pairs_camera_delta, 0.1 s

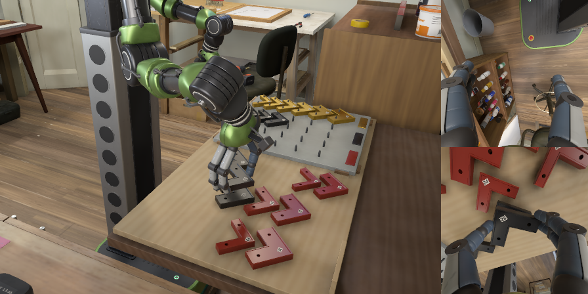R 34 66 819, -4 88 47, -70 31 -64, 70, tips 0 -44 146, 12 41 147, -12 47 146. L -22 -219 1452, 16 94 29, -77 -7 63, 126, tips 0 75 145, 12 -74 147, -12 -74 147. Base. Camera 1420, 3 -88 -48

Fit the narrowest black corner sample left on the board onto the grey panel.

R: position x=+29 y=-29 z=+54 rotation rx=+0.5 ry=+0.6 rz=+0.2 grip=-15 thumb thumb_x=+0 thumb_y=+6 thumb_z=+0 index index_x=+0 index_y=-3 index_z=+0 middle middle_x=+0 middle_y=-7 middle_z=+0 | L: position x=+0 y=+0 z=+0 rotation rx=-0.1 ry=+0.0 rz=+0.0 | base forward=+0 left=+0 turn_left=+0.0
